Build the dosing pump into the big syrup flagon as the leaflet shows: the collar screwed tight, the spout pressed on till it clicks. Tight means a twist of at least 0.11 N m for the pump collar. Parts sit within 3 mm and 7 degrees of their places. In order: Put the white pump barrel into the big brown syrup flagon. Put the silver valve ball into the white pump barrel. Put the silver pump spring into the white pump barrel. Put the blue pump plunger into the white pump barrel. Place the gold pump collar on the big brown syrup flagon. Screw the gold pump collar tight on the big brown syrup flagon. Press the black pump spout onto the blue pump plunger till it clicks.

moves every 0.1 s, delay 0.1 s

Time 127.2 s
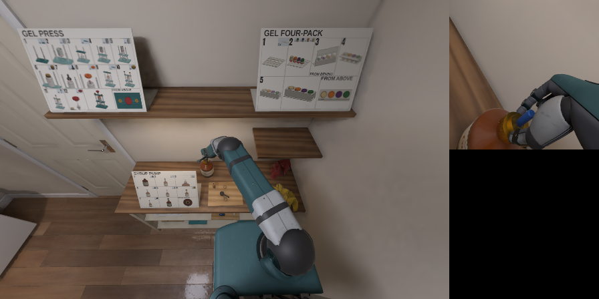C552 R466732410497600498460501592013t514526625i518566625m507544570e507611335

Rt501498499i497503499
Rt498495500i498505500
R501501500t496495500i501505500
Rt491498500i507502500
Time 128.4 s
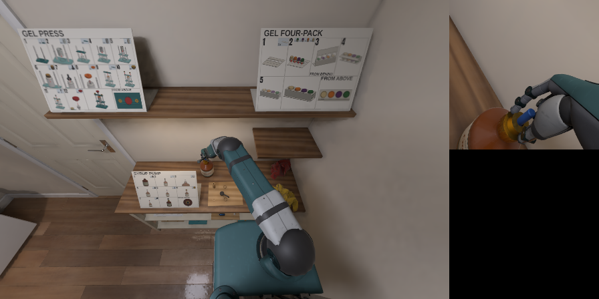C552 R466732409497600498460501592004t499533625i530560625m507544570e507611336

Rt515510498i493489495
Rt514512497i492488495
Rt514514496
Rt514515495i493487494
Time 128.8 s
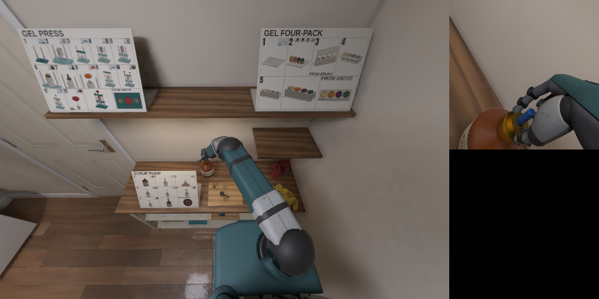C552 R466732410497600498460501592010t506528625i525563626m507544570e507611336

Ri494486494
Rt511517494i494485494
Rt509518494
Rt502499499i496501500
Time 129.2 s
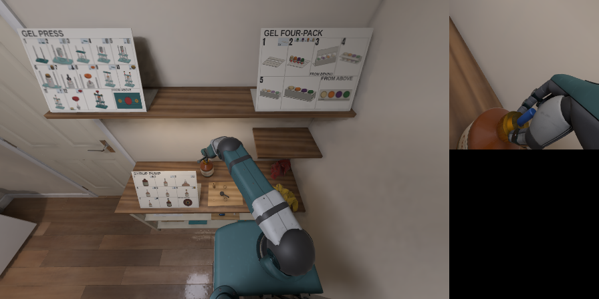C552 R466732409497600498460501592013t515527625i516567625m507544570e507611335

Rt500496499i499504500
Rt498495500i500505500
Rt494497500i505503500
Rt488501500i511499500
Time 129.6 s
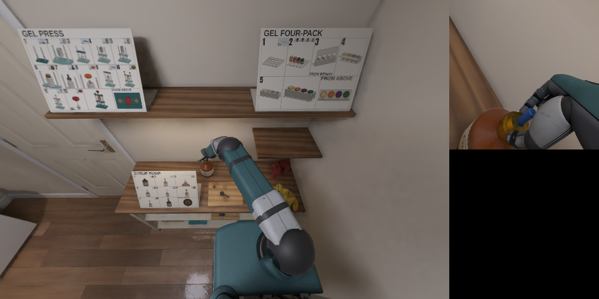C552 R466732409497600498460501592019t515523624i515571625m507544570e507611336

Rt484506500i516494500
Rt485509500i514492500
Rt494510500i506490499
Rt505514500i497487498
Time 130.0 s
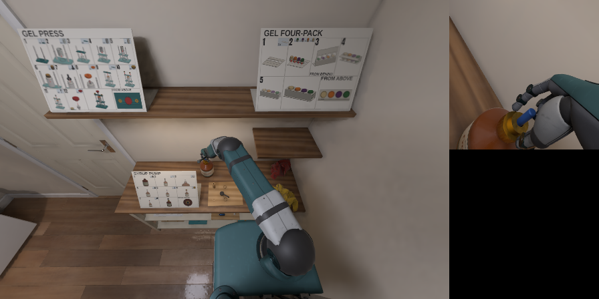C552 R466732410497600498460501592010t496529625i532564625m507544570e507611336

Rt512517498i491484495
Rt515511499
Ri493489496
Rt515510499
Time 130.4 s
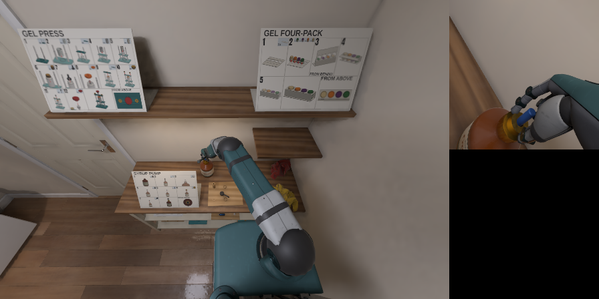C552 R466732410497600498460501592005t501532625i528560625m507544570e507611336

Rt514512497i493489495
Rt514513497i493488495
Rt515514495i493487494
Ri494486495
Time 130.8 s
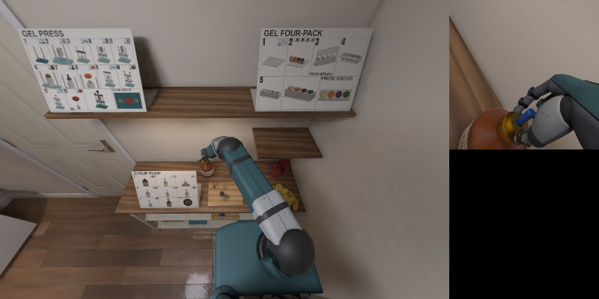C552 R466732410497600498460501592010t505529625i524564625m507544570e507611336

Rt513517495i495485495
Rt511518495i496484495
Rt504500500i496501500
Rt501497499i498503499
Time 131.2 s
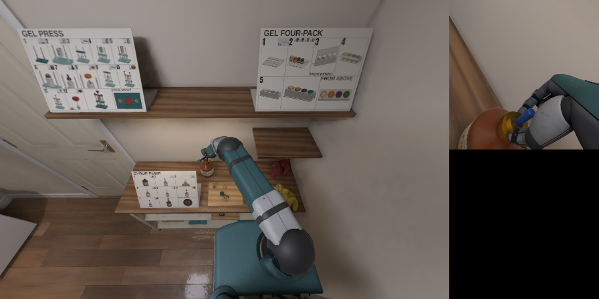C552 R466732410497600498460501592014t515526625i515567626m507544570e507611336

Rt500496499i500505499
R500501500t497497499i502503499
Rt491499500i509500500
Rt485504500i514496500
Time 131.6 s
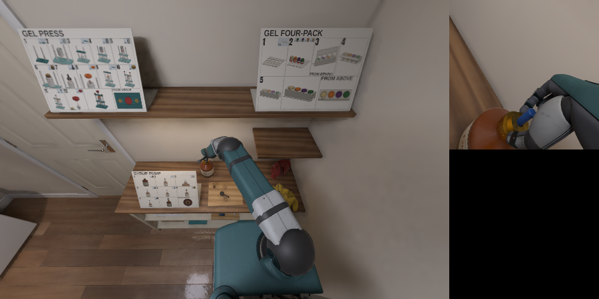C552 R466732410497600498460501592020t512523624i518571625m507544570e507612336

Rt484508500i516492500
Rt490509500i510491500
Rt500512500i500489499
Rt510516499i493485497
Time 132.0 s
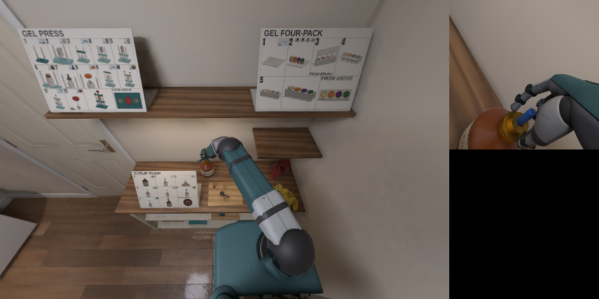C552 R466732410497600498460501592007t497531625i532562625m507544570e507612336

Rt513517498i491484495
Rt515511499i493489496
hold
Rt515510498i493489495
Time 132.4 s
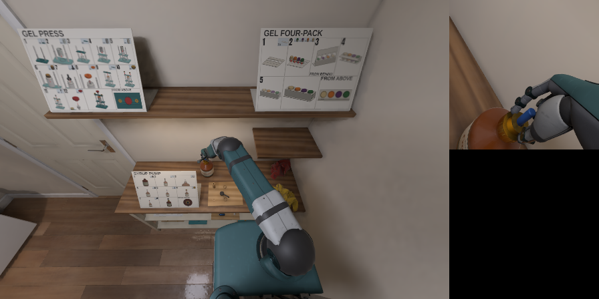C552 R466732410497600498460501592006t501531625i529561625m507544570e507611336

R500500500t515512497i493488495
Rt515514496i492488495
Rt514515495i492487494
Rt514516495
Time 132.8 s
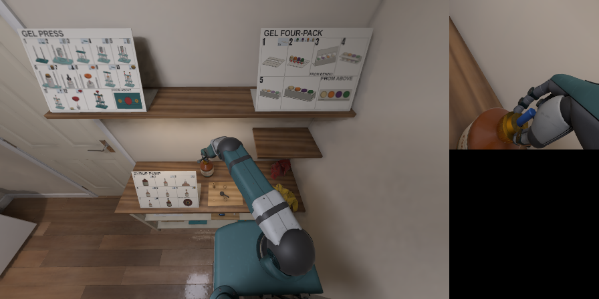C552 R466732410497600498460501592011t506528625i523564626m507544570e507612336

Rt512518494i496485494
Ri498484495
Rt502499499i497502500
Rt500495499i499505500
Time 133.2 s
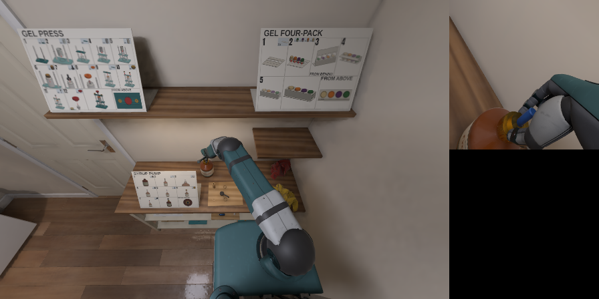C552 R466732410497600498460501592014t516526625i515567625m507544570e507612336

Rt498495500i501505500
Rt493498500i506502500
Rt486502500i512498500
Rt483507500i515493500
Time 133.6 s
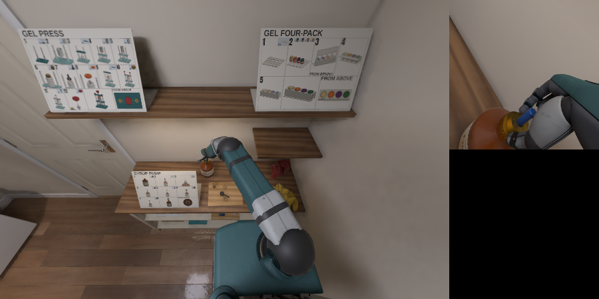C552 R466732410497600498460501592020t509523625i521571625m507544570e507611336

Rt487509500i513491500
Rt496511500i504490499
Rt507514499i496487497
Rt513517498i491484495
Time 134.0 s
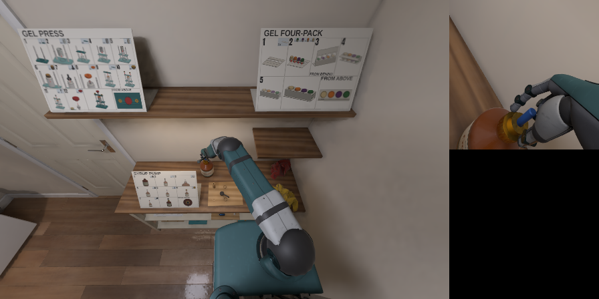C552 R466732410497600498460501592004t498532625i531560625m507544570e507611336

Rt515511499i493488496
Ri493489496
Rt515511499i493489496
Rt514512497i493489495
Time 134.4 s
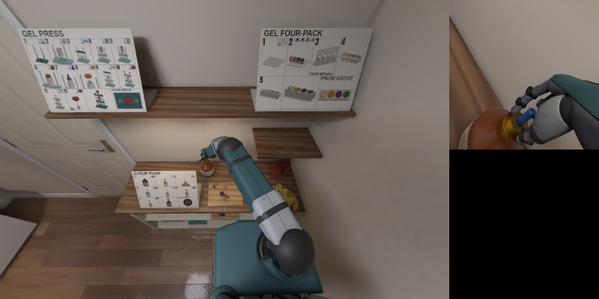C552 R466732410497600498460501592007t502530625i528561625m507544570e507611336

Rt514514496i493489495
Rt514515495i493488494
Rt514516495i494487495
Ri495485495
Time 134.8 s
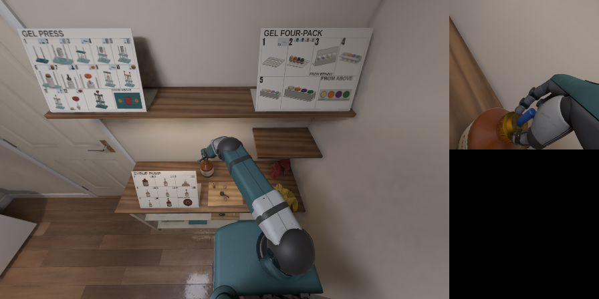C552 R466732410497600498460501592012t510527625i520565625m507544570e507611336

Rt510518494
Rt503500499i496501500
Rt501497499i498504500
Rt499495500i499505500
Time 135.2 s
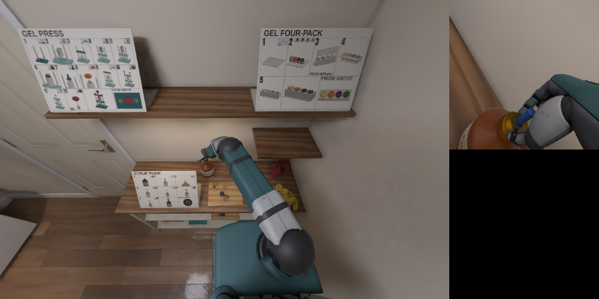C552 R466732410497600498460501592016t515525625i515568625m507544570e507611336

Rt496497500i503503500
R501501500t489500500i510500500
Rt484505500i515495500
R500500500t484508500i515492500
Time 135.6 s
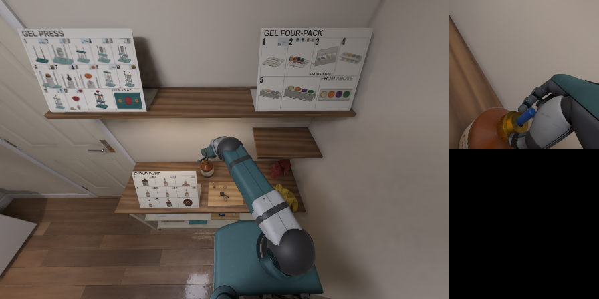C552 R466733410497600498460501592018t505523625i524570626m507544570e507612336

Rt492510500i508491499
Rt503513500i499488498
Rt512517499i493485496
Rt513516498i491485495
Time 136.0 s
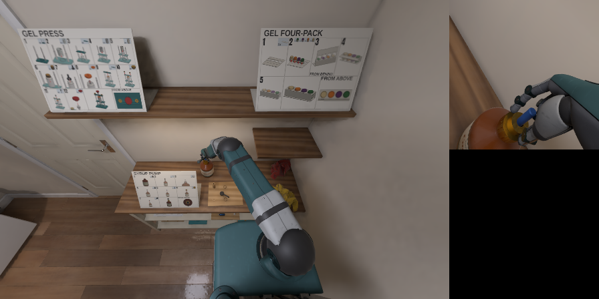C552 R466733409497600498460501592004t498532625i531559625m507544570e507612336

Rt515511499i493489496
Ri493489496
Rt514511497i493489495
Rt514513496i493489495
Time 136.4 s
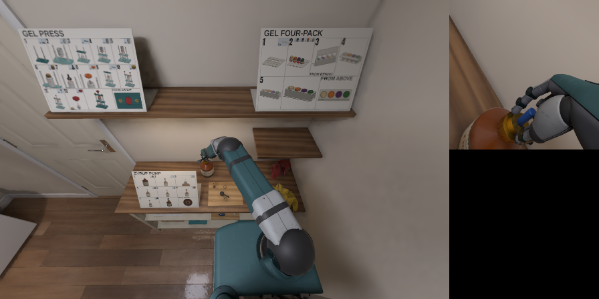C552 R466732409497600498460501592008t504529626i527561625m507544570e507612336

Rt514515495i493488495
Ri493487495
Rt511517495i494486495
Rt509518494
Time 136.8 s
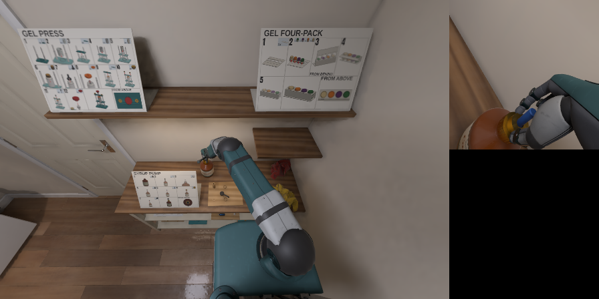C552 R465732409497600498460501592013t513527625i519565625m507544570e507612336

Rt507518494i498484495
Rt499497499i498503500
Rt497494500i498506500
Rt495494500i502505500
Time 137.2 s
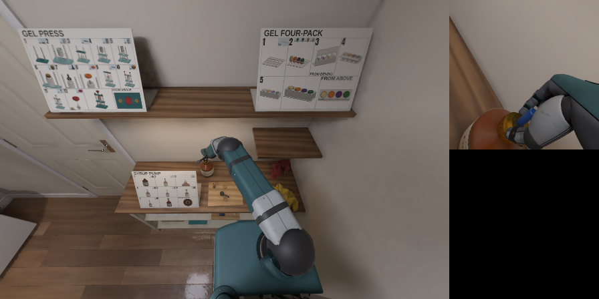C552 R465732409497600498460501592016t517525625i515569626m507544570e507612336

Rt490498500i507502500
Rt485503500i513497500
Rt483508500i515493500
Rt488509500i511491500
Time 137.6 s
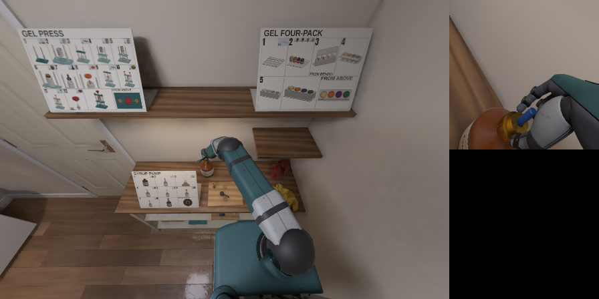C552 R466732409497600498460501592018t505524625i524570626m507544570e507612336

Rt499511499i503489498
Rt509515499i495486497
Rt513517498i491484495
Rt515510499i493488496
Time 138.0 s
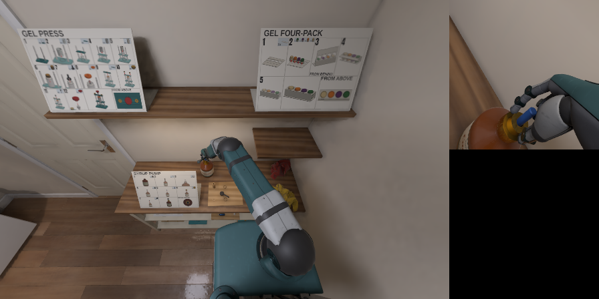C552 R466733409497600498460501592003t499533625i531559625m507544570e507612336

Ri493489496
Rt515510498i493489495
Rt514512497i493489495
Rt514514496i493488494
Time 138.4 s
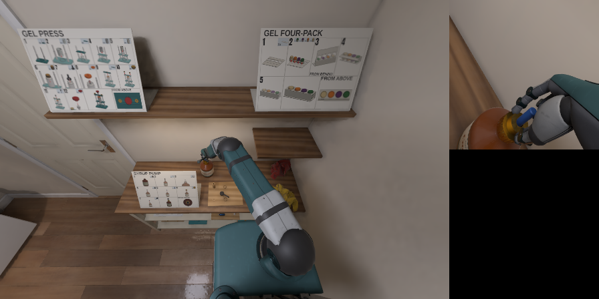C552 R466732409497600498460501592009t505529625i527562625m507544570e507612336

Rt513515495i493487494
Rt513516495i493486495
Ri494485495
Rt509518494i497485495
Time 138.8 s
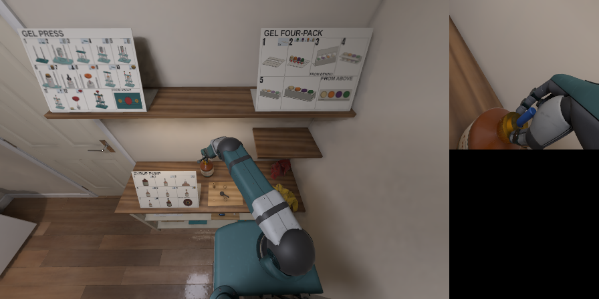C552 R466732410497600498460501592013t514527625i518566625m507544570e507612336

R501501500t501499499i497502500
Rt499496499i499505500
Rt497495500
Rt493497500i504503500
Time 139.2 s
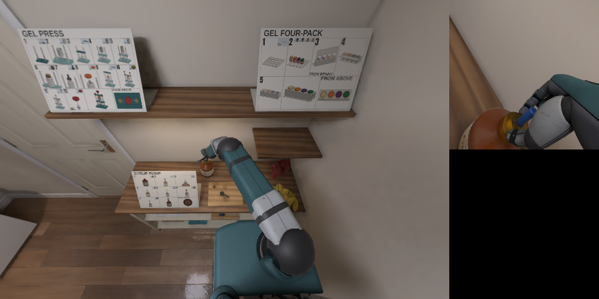C552 R465733410497600498460501592017t516525624i515569625m507544570e507612336

Rt487501500i511499500
Rt484506500i516494500
Rt485508500i514492500
Rt494510500i506491499
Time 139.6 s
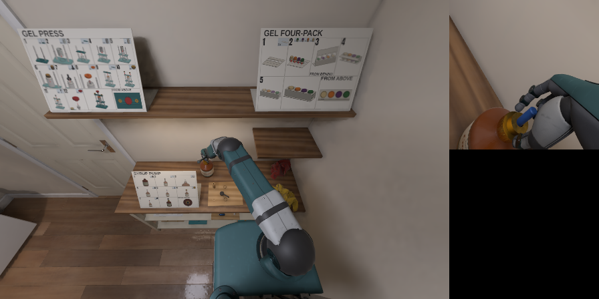C552 R466733410497600498460501592013t499527625i530566626m507544570e507612336

Rt505513499i497487497
Rt513517498i492484495
Rt515511499
Ri493489496
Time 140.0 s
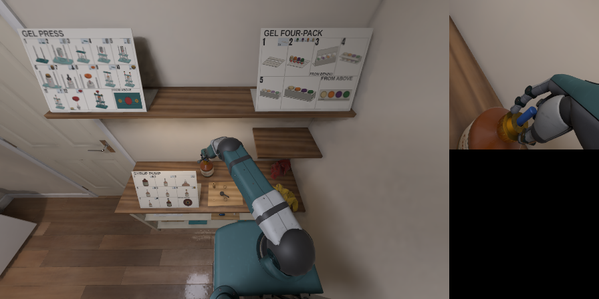C552 R466733410497600498460501592003t500533624i530559624m507544570e507612336

Rt514510499i493489496
Rt514512498i492489496
Rt514513496i492489495
Rt515514496
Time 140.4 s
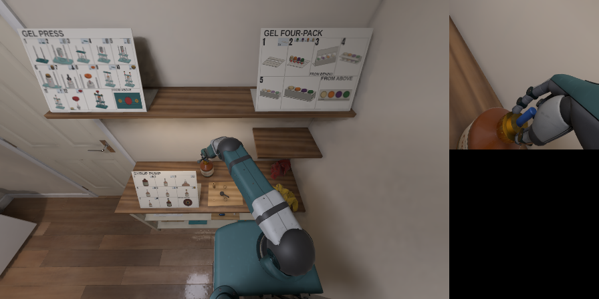C552 R466733410497600498460501592009t504529625i525563625m507544570e507612336

Rt514515495i493487495
Rt513517495
Ri496484495
Rt505500500i496501500
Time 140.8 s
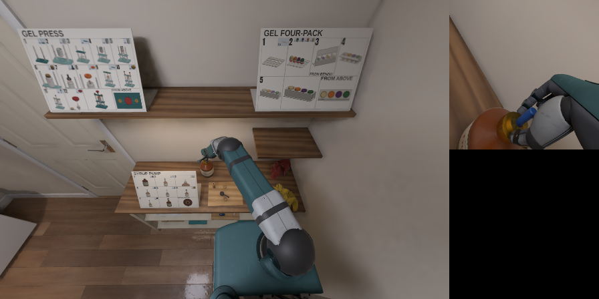C552 R465733410497600498460501592013t511527625i517566625m507544570e507612336

Rt504497500i498504500
Rt502495499i499505499
Rt498496499i502503499
Rt491499500i508500500
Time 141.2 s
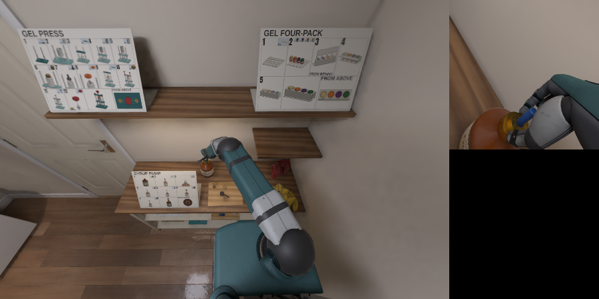C552 R465733409497600498460501592019t514523624i516571625m507544570e507612336

Rt485504500i514496500
Rt484508500i515492500
Rt490510500i510492500
Rt501512500i501489499
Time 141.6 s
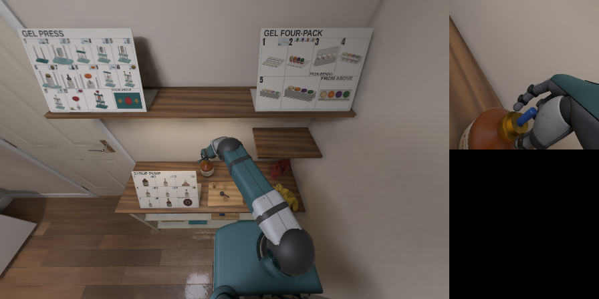C552 R466733410497600498460501592011t497528625i532565625m507544570e507612336

Rt510516499i493485497
Rt513517498i491484495
Rt514510499i493489496
Rt514510499
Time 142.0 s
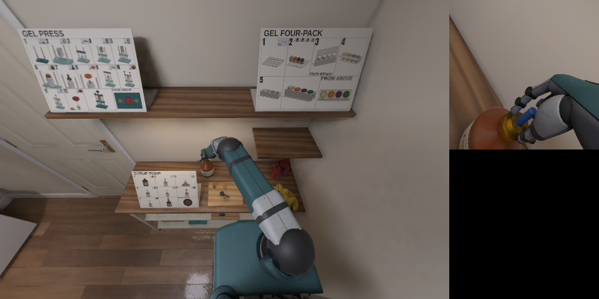C552 R466733410497600498460501592003t499533625i529559625m507544570e507612336

R500501501t515510498i493489495
Rt515512497i492489495
Rt516513496
Rt517514496i493488495
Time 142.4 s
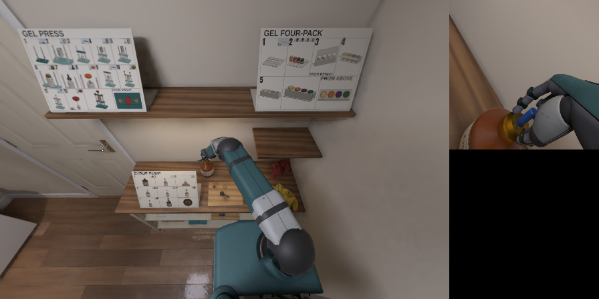C552 R465733410497600498460501591008t501530624i524562625m507544570e507612336

Rt517515496i494487495
Rt517516496
Ri496486495
Rt510513496i498489496
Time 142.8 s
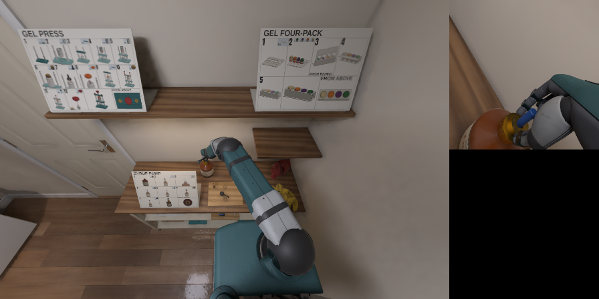C552 R465733409497600498460501591012t506527624i518565625m507544570e507612336

Rt509504499i498499499
Rt508496500i498506500
hold
Rt506497500i499505500
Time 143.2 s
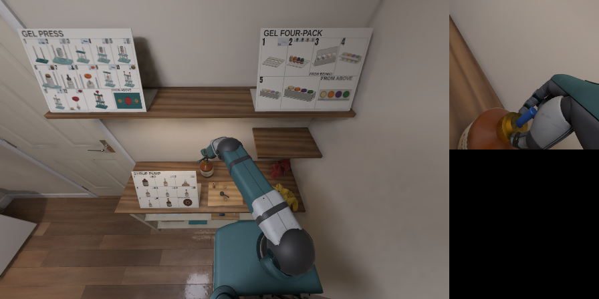C552 R465733409497600498460501591017t511523624i516568625m507544570e507612336

hold
hold
hold
Rm500500502
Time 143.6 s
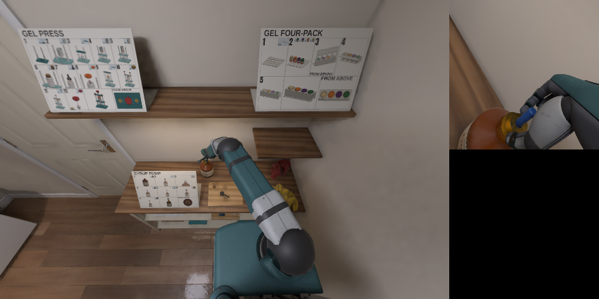C552 R466733410497600498460501592021t515522624i515572625m507544570e507612336

hold
hold
Rt500495500i500505500m499500502
hold
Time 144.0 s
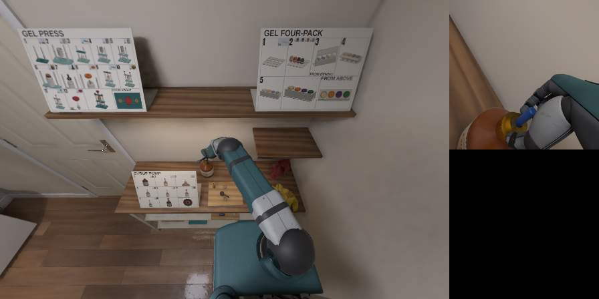C552 R466733410497600498460501592022t515521624i515573625m507544572e507612336

hold
Rm500500501
R500498500
R500493500
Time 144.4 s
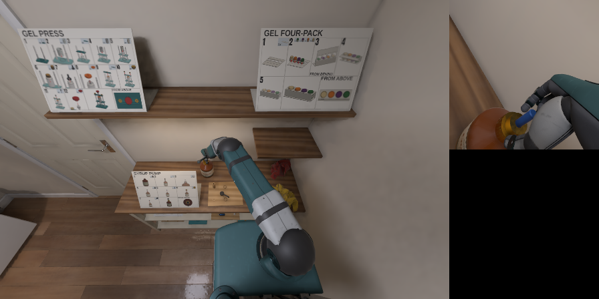C552 R466733410497600498460501592028t515517624i515577625m506544574e507612336

R500486499
R499476499
R500471499
R501469499
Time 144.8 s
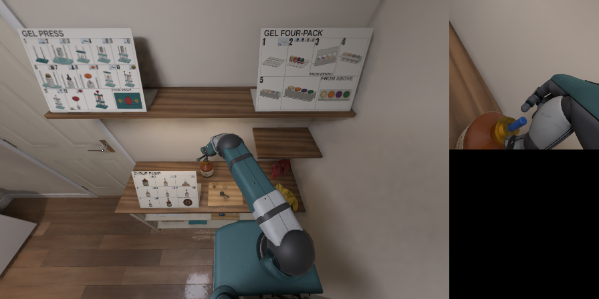C552 R465724409497600498460501592028t515517624i515577625m506544574e508603335

R506475496500501500500
R514486489499503501500
R522498480499505502500
R527510470499506503500
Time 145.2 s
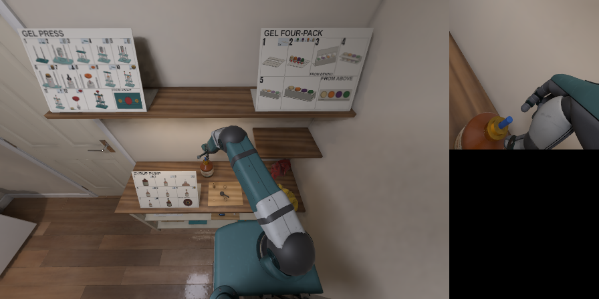C552 R470717406496600498462501593028t515517624i515577625m506544574e509595333

R529520464499507503500
R526528461499506503500
R522533461499504502500
R520534462500503502500
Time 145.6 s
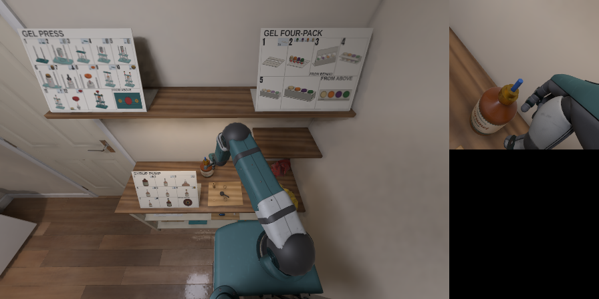C552 R482728388491600497471500596028t515517624i515577625m506544574e512594334

R520534463500503502500
R520535463499503502500
R520537463499503501500
R520538463499503501500
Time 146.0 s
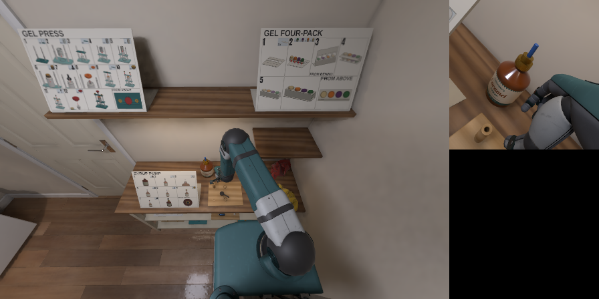C552 R490743372488599497476500597028t515517624i515577625m506544574e512604337

R519536464499503501500
R515531470500502501500
R511526478500502501500
R506519488
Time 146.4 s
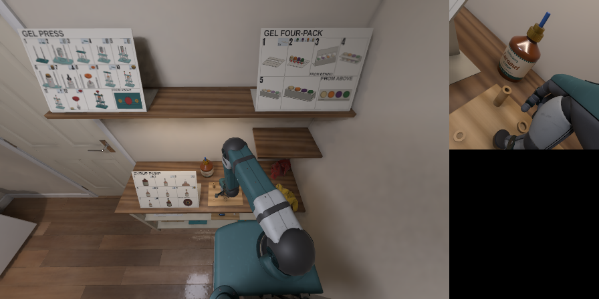C552 R497757359486599497479500598028t515517624i515577625m506544574e512617338

R503511495
R501505499
hold
hold
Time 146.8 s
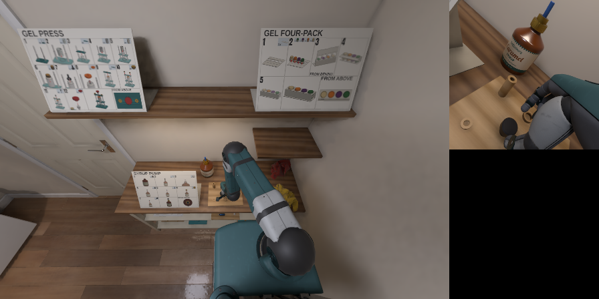C552 R498760358486599497480500598028t515517624i515577625m506544574e512620338

R501504501
R501508503
R500512504
R499514504
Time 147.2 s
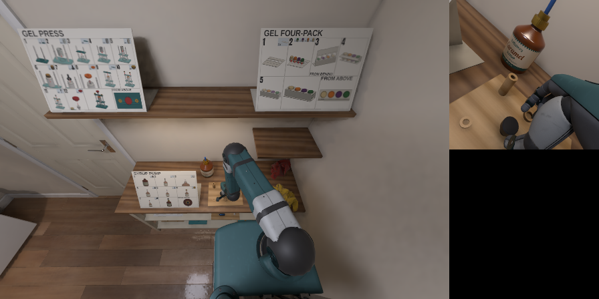C552 R498763359486599497480500598028t515517624i515577625m506544574e513623338

R499514503
R500513503
R501511502
R500508501
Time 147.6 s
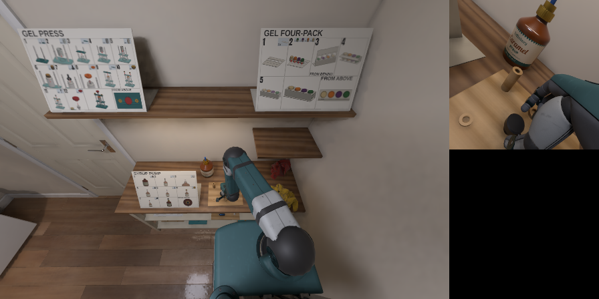C552 R498769360486599497480500598028t515517624i515577625m506544574e513629338

R500505500
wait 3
Rt500505500i500496500
hold
Rt500505500i500496500
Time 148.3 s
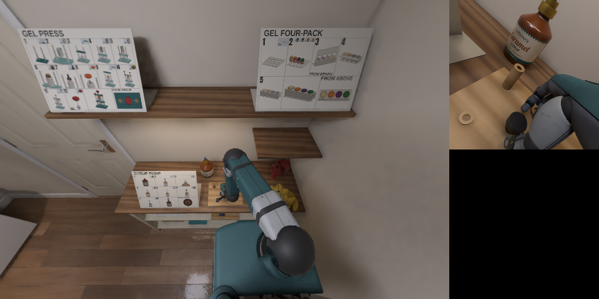C552 R497770360486599497480500598026t515519624i515575625m506544574e513630338

Rt500504500i500496500
Rt500503500i500496500
Rt500503500i500496500
Rt500503500i500496500
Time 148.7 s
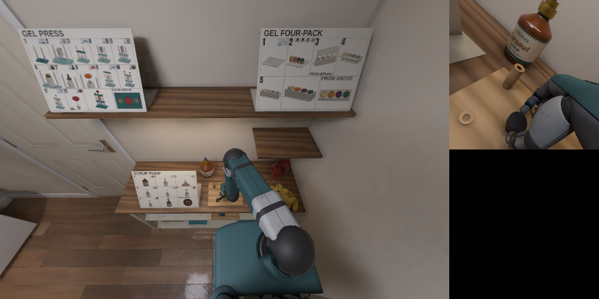C552 R497770360486599497480500598019t515523624i515571625m506544574e513630338

Rt500503500i500496500
Rt500504500i500496500
Rt500502500i500497500
Rt500508498i501492498m500500498
Rt501514496i502486496m500500497
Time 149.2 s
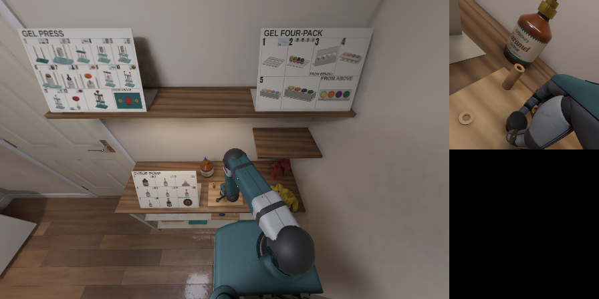C552 R497770360486599497480500598016t515525624i515569626m506544573e513630338

Rt501515496i502485496m500500497
Rt501516496i502485496m500500497
Rm500500497
Rm500500497
Rt502515496m500500497
